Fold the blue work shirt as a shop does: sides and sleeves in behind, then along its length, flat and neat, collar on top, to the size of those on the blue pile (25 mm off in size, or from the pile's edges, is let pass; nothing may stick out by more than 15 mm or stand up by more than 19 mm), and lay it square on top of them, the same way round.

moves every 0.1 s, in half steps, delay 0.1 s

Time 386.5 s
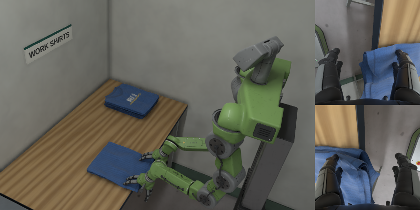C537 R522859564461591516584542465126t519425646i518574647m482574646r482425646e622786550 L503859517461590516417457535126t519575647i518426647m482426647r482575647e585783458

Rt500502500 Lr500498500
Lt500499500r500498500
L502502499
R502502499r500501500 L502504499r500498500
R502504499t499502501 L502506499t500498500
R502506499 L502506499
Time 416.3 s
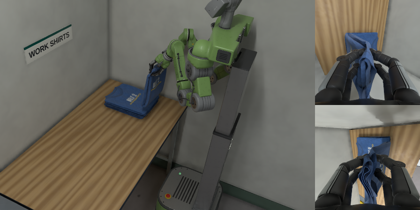C537 R534759717450584521577554466003t518499646i518517643m482508647r482491647e611762679 L514758670451584522423446534001t519508646i518491648m482490648r482509646e565756602

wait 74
R501504498 L502504499
R502508499 L502510499
R502512499 L502512499
R502514499 L502514499
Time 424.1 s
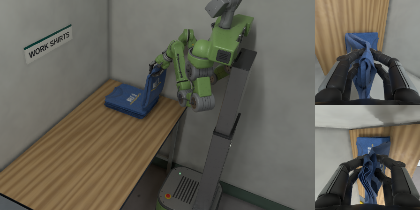C537 R534761717450584521577554466003t518499646i518517643m482508647r482491647e612763679 L514760670450584522423446534001t519508646i518491648m482490648r482509646e565758602

R502516499 L502516499
R501518498 L502518499499498498500
R499518498499498498500 L502518499
R500520500 L502522499
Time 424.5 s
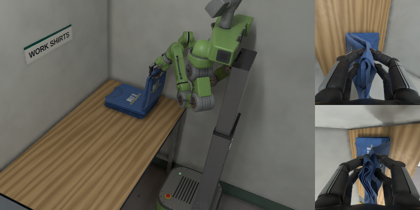C537 R533765717451585521578553466003t518499646i518517643m482508647r482491647e613765678 L514764670451585521422447533001t519508646i518491648m482490648r482509646e566760601

R500522500 L500522500
R500522500502500499500 L500522500
R498520501501500498500 L500522500
R494520502 L498522501499498498500
